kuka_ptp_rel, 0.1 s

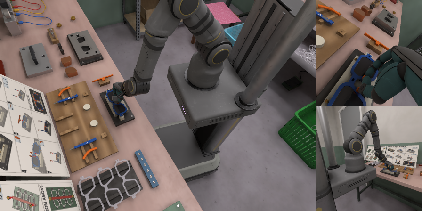R joints -4 33 4 132 88 -38 -1, 418 -52 842, 26 4 -97, 17 -99 0, 0, tips 15 31 91, 16 45 92, 6 37 53. Torso joints 587. Base. Camera 461 498 1580, -23 -52 -82, -95 29 9

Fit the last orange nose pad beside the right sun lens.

PTP_REL {A1 0.04, A2 0.19, A3 -0.07, A4 -0.14, A5 -0.15, A6 0.05, A7 0.08}
